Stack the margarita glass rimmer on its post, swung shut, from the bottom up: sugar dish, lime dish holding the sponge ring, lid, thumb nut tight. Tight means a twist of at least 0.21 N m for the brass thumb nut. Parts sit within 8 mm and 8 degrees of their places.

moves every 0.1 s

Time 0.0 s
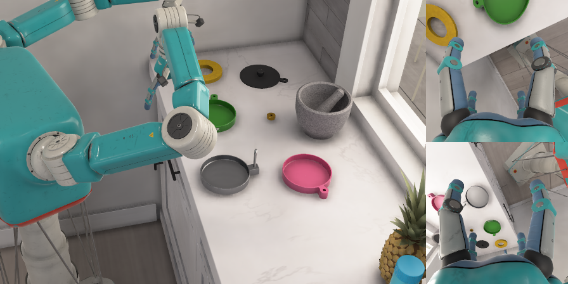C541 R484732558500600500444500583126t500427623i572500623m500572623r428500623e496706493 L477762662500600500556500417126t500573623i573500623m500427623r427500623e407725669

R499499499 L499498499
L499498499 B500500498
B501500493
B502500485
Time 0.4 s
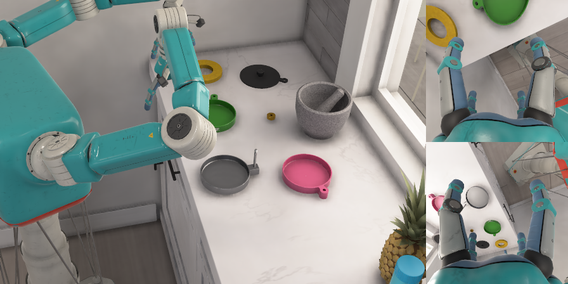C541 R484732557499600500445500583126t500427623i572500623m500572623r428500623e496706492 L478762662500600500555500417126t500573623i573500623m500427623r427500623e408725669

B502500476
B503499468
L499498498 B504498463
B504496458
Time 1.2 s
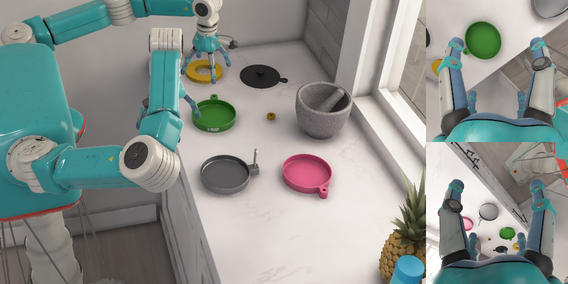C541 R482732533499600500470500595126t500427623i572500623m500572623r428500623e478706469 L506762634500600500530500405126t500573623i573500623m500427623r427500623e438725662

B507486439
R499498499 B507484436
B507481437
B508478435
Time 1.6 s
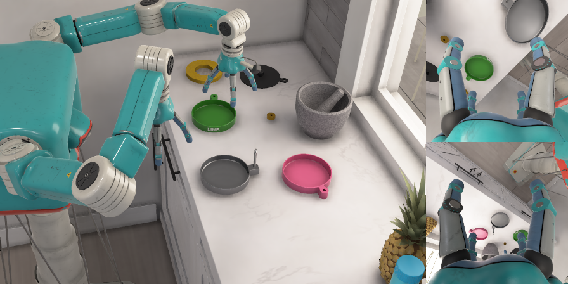C541 R476732513499600500494500600126t500427623i572500623m500572623r428500623e457706452 L524762606500600500506500400126t500573623i573500623m500427623r427500623e464725650

B508475436
B509472439
B510470438
B511467439
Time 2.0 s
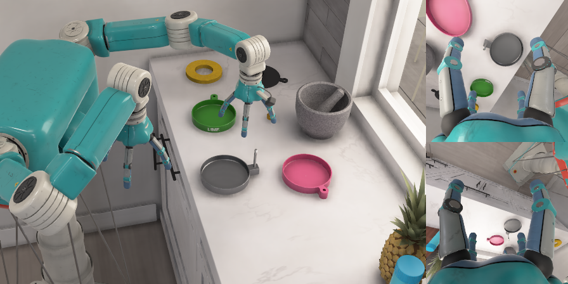C541 R465732495500600500519500598126t500427623i572500623m500572623r428500623e431706441 L534762573500600500481500402126t500573623i573500623m500427623r427500623e487725631

R500499499 L500499499 B513464440
B514461441
B514459442
L499498500 B513457445
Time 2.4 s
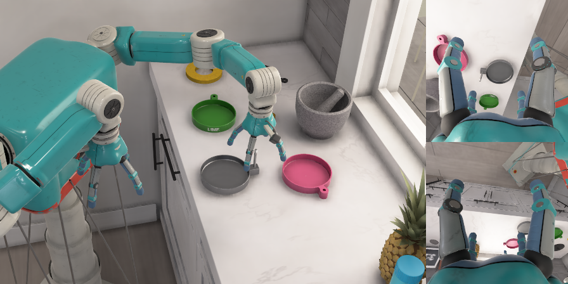C541 R452732480500600500541500591126t500427623i572500623m500572623r428500623e406706435 L538762539500600500458500409126t500573623i573500623m500427623r427500623e505725606

B513454450
B512452455
B511450458
B509448463
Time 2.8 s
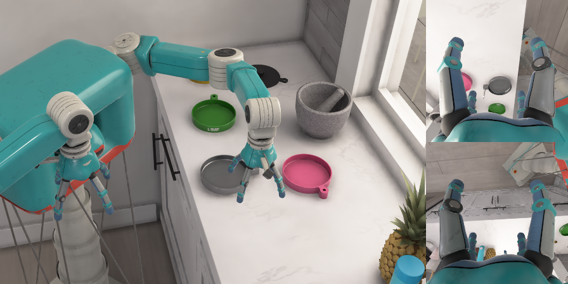C541 R440732470500600500559500581126t500427623i572500623m500572623r428500623e385706435 L536762511500600500441500419126t500573623i573500623m500427623r427500623e517725582

B508446469
B508444476
B507442482
L501499501 B505441488
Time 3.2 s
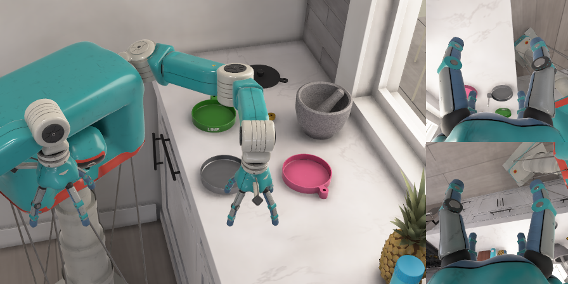C541 R431732464500600500569500573126t500427623i572500623m500572623r428500623e371706437 L532762493500600500431500427126t500573623i573500623m500427623r427500623e523725564

B503440495
B502438503
B501437509
hold
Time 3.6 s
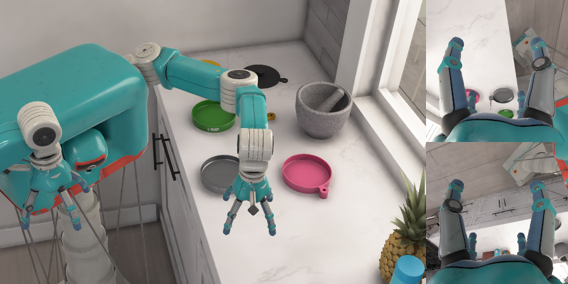C541 R430732462500600500571500571126t500427623i572500623m500572623r428500623e367706438 L531762488500600500429500430126t500573623i573500623m500427623r427500623e525725558

R500499501
hold
hold
hold
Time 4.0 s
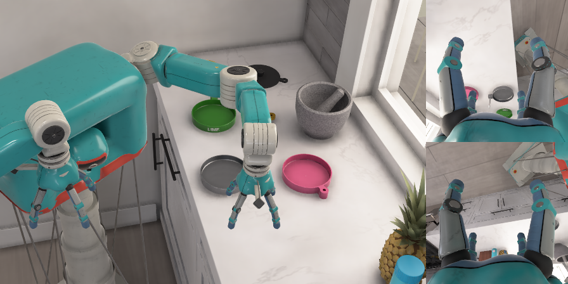C541 R431732463500600500569500572126t500427623i572500623m500572623r428500623e371706437 L532762491500600500430500428126t500573623i573500623m500427623r427500623e524725562

hold
hold
hold
hold
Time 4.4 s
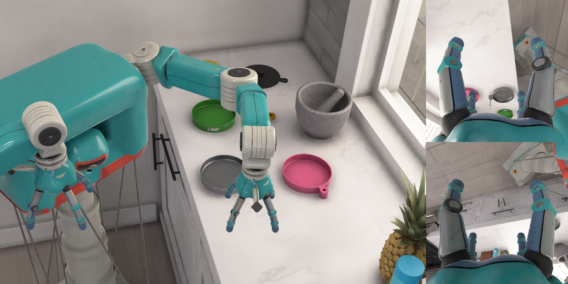C541 R432732463500600500569500572126t500427623i572500623m500572623r428500623e369706437 L532762491500600500430500428126t500573623i573500623m500427623r427500623e525725560

hold
L508504512500501500500t500495500i495500500m500505500r505500500 B500500496
R498499501 L518512523500503500500t500488500i488500500m500512500r512500500
R499499500500501500500 L528518532500505500500t500488500i488500500m500512500r512500500
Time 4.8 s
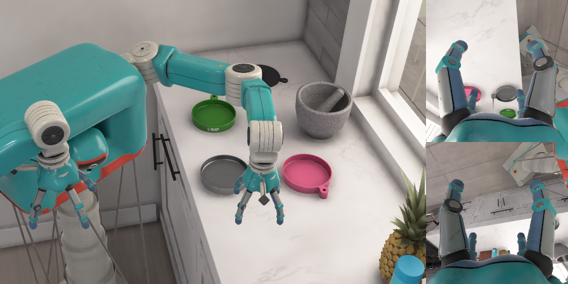C541 R432732463500600500569500572126t500427623i572500623m500572623r428500623e372706436 L538766497500600500428500430116t500564624i564500624m500436624r436500624e529727567

R498499499 L534523536500506500500t500490500i489500500m500511500r511500500
R496498502 L534520544500506500500t500494500i489500500m500511500r511500500
R499497504 L536521549500505500500t500495500i489500500m500511500r511500500
R503498502500499500500 L539523548500504500500t500495500i489500500m500511500r511500500
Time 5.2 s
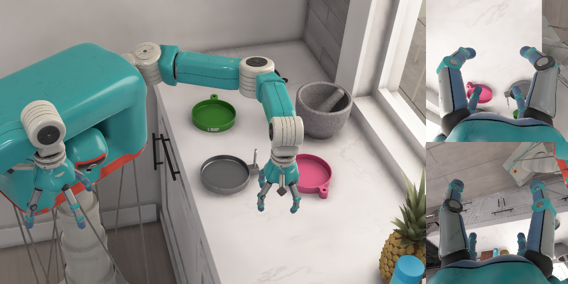C541 R431731463500600500570500572126t500427623i572500623m500572623r428500623e370706437 L553776516500600500423500436094t500555624i551500623m500449623r449500623e538733584

L539524544500505500500t500494500i489500500m500511500r511500500
L537522544500505500500t500493500i489500500m500511500r511500500
R499498501 L535521545500505500500t500492500i488500500m500512500r512500500
L536522545500505500500t500491500i495500500m500505500r505500500
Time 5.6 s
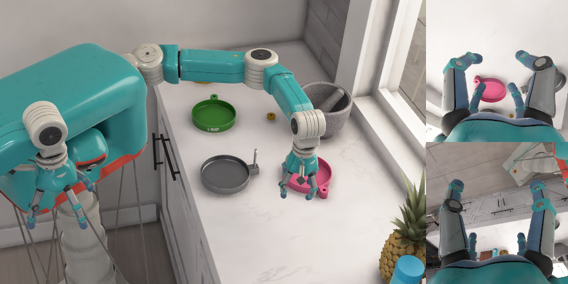C541 R432732463500600501569500572126t500427623i572500623m500572623r428500623e370706437 L568786535500600500418500443072t500547624i539500624m500461624r461500624e542738601

L537523544500506500500t500491500i495500500m500505500r505500500
L537523544500506500500t500489500i496500500m500504500r504500500
L535522544500505500500t500494498i488500497m500512497r512500497
L533522541500505500500t500497500i498500500m500502500r502500500
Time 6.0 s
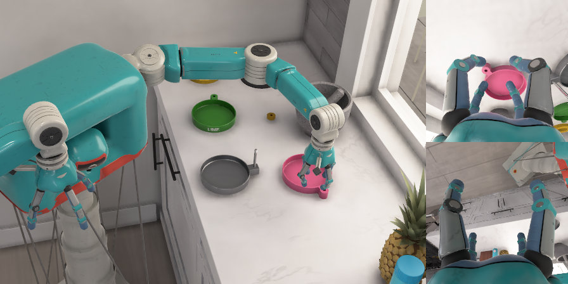C541 R432732463500600501569500572126t500427623i572500623m500572623r428500623e370706437 L584797555500600500414499449054t500536623i531500622m500469622r469500622e542741613

L529521536500504499500t500493499i492500498m500508498r508500498
L521518525501503499500t500498501i504500501m500496501r496500501
L512513515501502500500t500499500
L505507507
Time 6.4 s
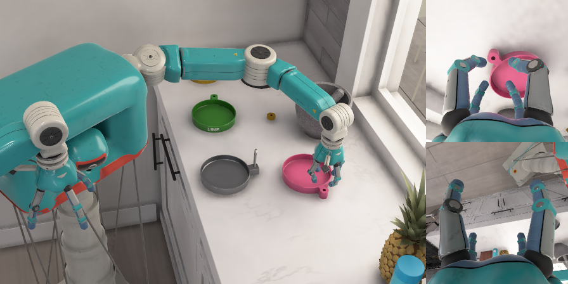C541 R432732463500600501569500572126t500427623i572500623m500572623r428500623e370706437 L591805564500600500412500453053t500534623i533500623m500467623r467500623e542745617

hold
L499499500
L499498500
hold
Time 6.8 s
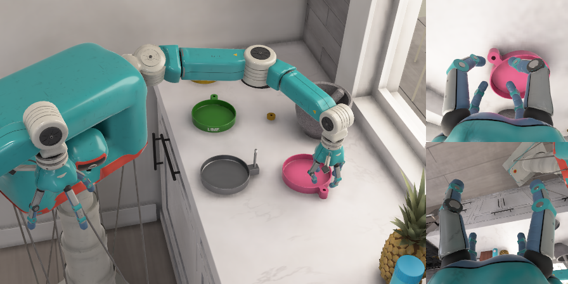C541 R432732463500600501569500572126t500427623i572500623m500572623r428500623e370706437 L591805564500600500412500453055t500534623i534500623m500466623r466500623e542745617

hold
hold
hold
L499496501
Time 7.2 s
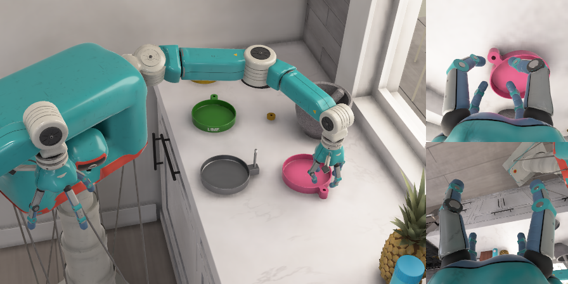C541 R432732463500600501569500572126t500427623i572500623m500572623r428500623e370706437 L592805564500600500412500453055t500534623i534500623m500466623r466500623e542745617

hold
hold
L499498500
hold
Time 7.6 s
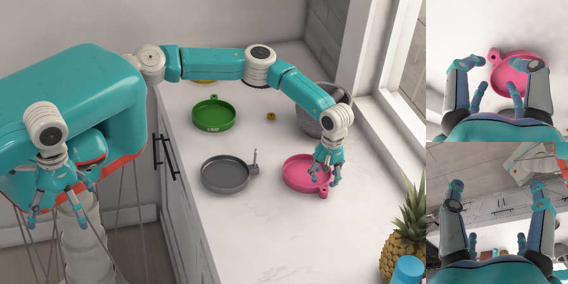C541 R432732463500600501569500572126t500427623i572500623m500572623r428500623e370706437 L591804564500600500412500453055t500534623i534500623m500466623r466500623e542745617

hold
L499508495499502500500
L499521488499504500500
L500525490
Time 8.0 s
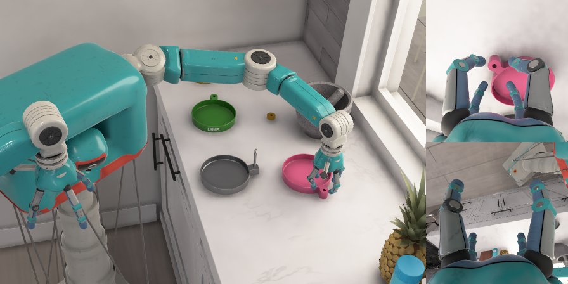C541 R432732463500600501569500572126t500427623i572500623m500572623r428500623e370706437 L591811561499600499410499456055t500534623i534500623m500466623r466500623e542747615

L500521496500501499500
L499512501
R498498502 L499503501
hold
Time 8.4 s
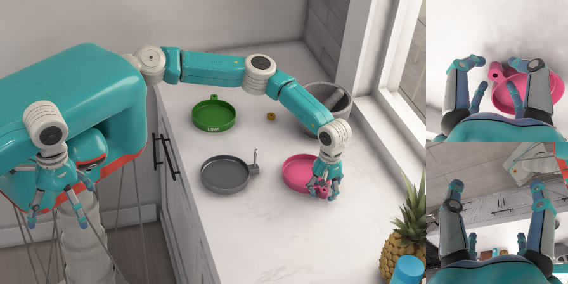C541 R432732463500600501569500572126t500427623i572500623m500572623r428500623e370706437 L592815561500600500410500456055t500534623i534500623m500466623r466500623e542750613

hold
L500499500t500498500i497500500m500503500r503500500
L500500500t500489500i489500500m500511500r511500500
Lt500488500i488500500m500512500r512500500
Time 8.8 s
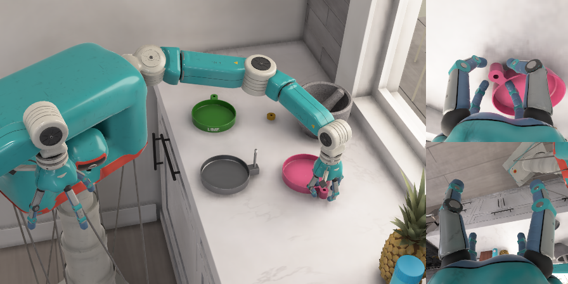C541 R432732463500600501569500572126t500427623i572500623m500572623r428500623e370706437 L592816561500600500410500456044t500528623i529500623m500471623r471500623e542751613

L499500501501499501500t500488500i488500500m500512500r512500500
L499500501t500488500i487500500m500513500r513500500
L499498500500500500500t500494499i494500499m500506499r506500499
L500487500t500495497i490500495m500509495r511500495
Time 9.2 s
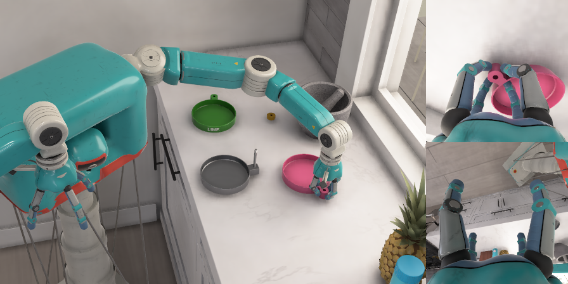C541 R432732463500600501569500572126t500427623i572500623m500572623r428500623e370706437 L592816561500600500410500456022t500517623i521500624m500482624r479500624e542751612

L500475501t500487491i476500485m500521486r525500485
L500466501t500479485i466500474m500530477r535500474
L499466501i466500475m500529479r535500474
L499477500i466500476r534500476
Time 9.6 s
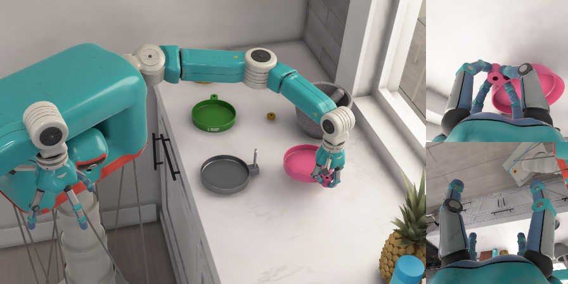C541 R432732463500600501569500572126t500427623i572500623m500572623r428500623e370706437 L592803561500600500410500456017t500515620i520500622m500484621r481500622e542745614

Lt500482488i466500477
Lr533500477
Lt500483489
hold
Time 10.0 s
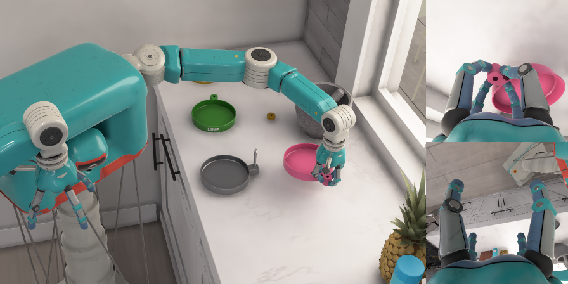C541 R432732463500600501569500572126t500427623i572500623m500572623r428500623e370706437 L592803561500600500410500456017t500515620i520500622m500484621r481500622e542745614

hold
L498480501501490500500
L495462503501480501500
L483453509501472501500m501528481r533500476
